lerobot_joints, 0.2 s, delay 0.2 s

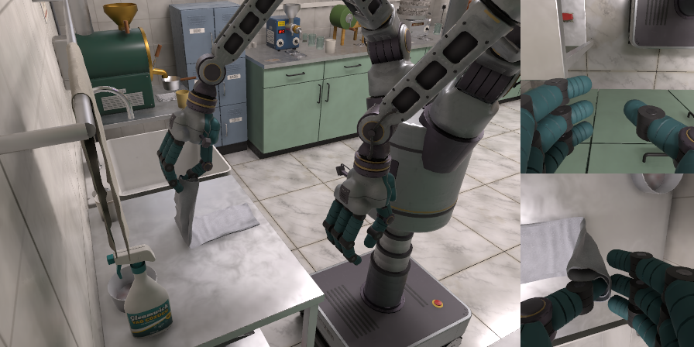R joints -31 53 -39 94 23 22 -13, 845 -136 1082, 35 0 -94, 94 0 35, 0, tips 0 -15 230, 37 12 233, 0 14 234, -37 13 234. L joints 31 31 23 134 -72 34 56, 470 274 1007, 0 1 -100, -100 -1 0, 42, tips 0 38 232, 37 -33 235, 0 -32 235, -37 -34 235. Torso joints 257. Camera 1034 856 1695, -36 -78 -52, -91 42 0
{"right_j1.pos": -31.4, "right_j2.pos": 53.1, "right_j3.pos": -39.2, "right_j4.pos": 94.4, "right_j5.pos": 22.5, "right_j6.pos": 22.0, "right_j7.pos": -13.0, "right_grip.pos": 0, "right_thumb_x.pos": 0.0, "right_thumb_y.pos": -14.8, "right_thumb_z.pos": 230.0, "right_index_x.pos": 36.8, "right_index_y.pos": 11.9, "right_index_z.pos": 233.5, "right_middle_x.pos": 0.0, "right_middle_y.pos": 13.9, "right_middle_z.pos": 234.3, "right_ring_x.pos": -36.8, "right_ring_y.pos": 13.1, "right_ring_z.pos": 233.8, "left_j1.pos": 30.8, "left_j2.pos": 31.5, "left_j3.pos": 22.8, "left_j4.pos": 133.7, "left_j5.pos": -71.5, "left_j6.pos": 34.0, "left_j7.pos": 55.6, "left_grip.pos": 21, "left_thumb_x.pos": 0.0, "left_thumb_y.pos": 38.4, "left_thumb_z.pos": 232.0, "left_index_x.pos": 36.8, "left_index_y.pos": -33.2, "left_index_z.pos": 234.9, "left_middle_x.pos": 0.0, "left_middle_y.pos": -32.0, "left_middle_z.pos": 235.0, "left_ring_x.pos": -36.8, "left_ring_y.pos": -33.8, "left_ring_z.pos": 234.7, "t1.pos": 256.7}

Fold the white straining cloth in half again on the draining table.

{"right_j1.pos": -27.2, "right_j2.pos": 60.4, "right_j3.pos": -38.5, "right_j4.pos": 81.6, "right_j5.pos": 23.1, "right_j6.pos": 26.0, "right_j7.pos": -11.9, "right_grip.pos": 0, "right_thumb_x.pos": 0.0, "right_thumb_y.pos": -13.5, "right_thumb_z.pos": 229.7, "right_index_x.pos": 36.9, "right_index_y.pos": 12.7, "right_index_z.pos": 233.5, "right_middle_x.pos": 0.0, "right_middle_y.pos": 11.0, "right_middle_z.pos": 233.3, "right_ring_x.pos": -36.9, "right_ring_y.pos": 13.6, "right_ring_z.pos": 233.8, "left_j1.pos": 21.4, "left_j2.pos": 38.0, "left_j3.pos": 24.9, "left_j4.pos": 129.7, "left_j5.pos": -70.8, "left_j6.pos": 37.6, "left_j7.pos": 64.7, "left_grip.pos": 11, "left_thumb_x.pos": 0.0, "left_thumb_y.pos": 28.5, "left_thumb_z.pos": 232.1, "left_index_x.pos": 36.9, "left_index_y.pos": -23.2, "left_index_z.pos": 234.9, "left_middle_x.pos": 0.0, "left_middle_y.pos": -22.4, "left_middle_z.pos": 235.0, "left_ring_x.pos": -36.9, "left_ring_y.pos": -23.6, "left_ring_z.pos": 234.8, "t1.pos": 256.8}
